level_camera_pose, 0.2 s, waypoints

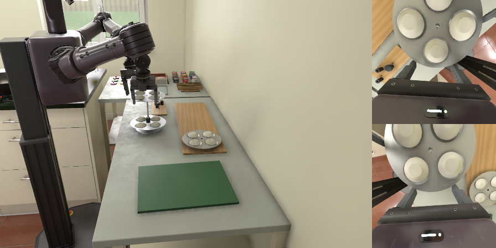R -190 438 1192, 0 98 17, 100 0 3, 91. L -262 437 1346, 14 98 -12, -67 0 -74, 90. Base. Camera 1474, 1 42 91, 100 -1 0
R453609548500598517600500503091 L435609586514598488433500426090 B500500500

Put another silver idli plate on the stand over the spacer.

R452610549499598519600500505090 L435610585514598487431500427089
